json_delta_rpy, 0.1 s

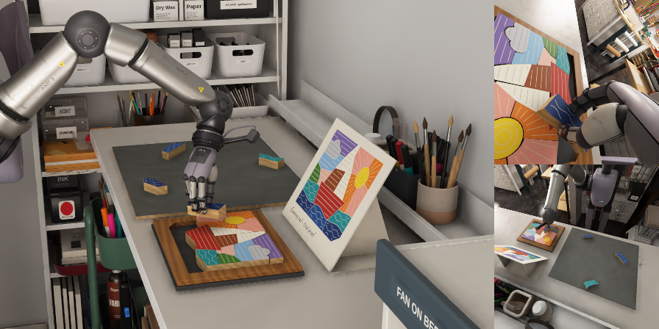R 473 -290 75, 4 2 -100, -64 -77 -4, 20, tips 13 23 104, 20 56 105, 6 56 105, -8 36 47. Base. Camera 139 -1770 675, 26 91 -32, 96 -27 0

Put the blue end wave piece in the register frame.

{"arm": {"position": {"x": -9.3, "y": -21.8, "z": -1.0}, "rotation": {"roll": 0.6, "pitch": 0.2, "yaw": -7.5}, "grip": 0.06}}
